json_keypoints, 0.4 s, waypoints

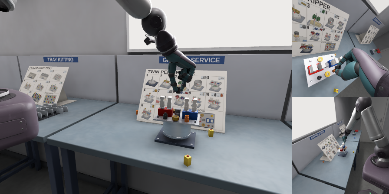R 551 -205 216, -1 0 -100, 87 -49 -1, 4, tips 15 33 124, 16 59 125, 6 45 63, -10 42 56, -22 41 51. Base. Camera 38 -441 311, 78 59 -23, 60 -80 1
{"arm": {"points": [552.0, -205.5, 335.7, 540.6, -199.4, 215.8, 561.4, -211.1, 215.6], "thumb": [15.4, 33.2, 124.3], "index": [15.9, 59.0, 125.2], "middle": [6.5, 45.4, 62.9], "ring": [-10.2, 41.9, 56.2], "little": [-21.6, 41.4, 50.9]}, "base": [0.0, 0.0, 0.000]}

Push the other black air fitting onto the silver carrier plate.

{"arm": {"points": [561.3, -271.9, 269.1, 552.4, -266.8, 149.2, 569.8, -276.7, 149.1], "thumb": [16.4, 43.7, 121.2], "index": [17.5, 48.1, 121.9], "middle": [6.4, 44.9, 62.8], "ring": [-10.4, 42.1, 56.1], "little": [-21.0, 41.0, 51.4]}, "base": [0.1, 0.0, 0.000]}
